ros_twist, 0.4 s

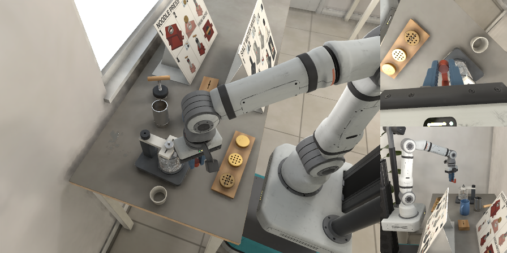R 404 210 183, 0 0 -100, 70 71 0, 19. Base. Camera 312 505 794, 21 -54 -82, -93 -37 1

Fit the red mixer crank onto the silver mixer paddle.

twist: {linear: {x: 0.086, y: -0.038, z: 0.025}, angular: {x: 0.01, y: 0.01, z: -0.67}}
gripper: {position: 0.002}
cmd_vel: {linear: {x: 0.000, y: 0.000}, angular: {z: 0.000}}
